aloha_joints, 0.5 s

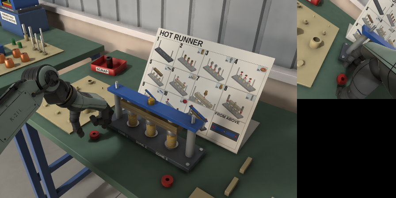R joints -60 -21 120 -20 -68 33, 294 281 42, 0 0 -100, 87 49 0, 58, tips 19 17 148, 31 94 150, 8 95 150, -13 49 80. Torso joints 752. Base. Camera 341 -407 597, 16 81 -56, 98 -20 -1
[-1.054, -0.358, 2.098, -0.341, -1.190, 0.585, 0.51, 0.019, 0.017, 0.148, 0.031, 0.094, 0.150, 0.008, 0.095, 0.150, -0.013, 0.049, 0.080, 0.752, 0.000, 0.000, 0.000]

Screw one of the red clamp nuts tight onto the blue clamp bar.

[-1.037, -0.360, 2.057, -0.338, -1.145, 0.583, 0.37, 0.019, 0.026, 0.148, 0.031, 0.085, 0.150, 0.008, 0.086, 0.150, -0.014, 0.049, 0.079, 0.752, 0.000, 0.000, 0.000]
